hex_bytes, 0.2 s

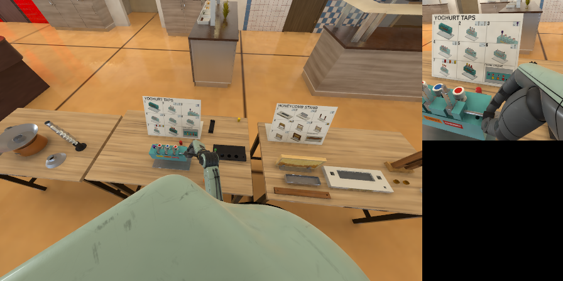R -142 747 429, -60 80 6, 14 4 99, 2, tips 20 40 148, 22 69 150, 9 54 76, -14 51 67. Base. Head 53 55. Camera 902, 0 82 57, 100 0 0

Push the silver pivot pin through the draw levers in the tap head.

80A8007F9800800800FFF7DB74983A7E389F83E800800800800800800800800800800800
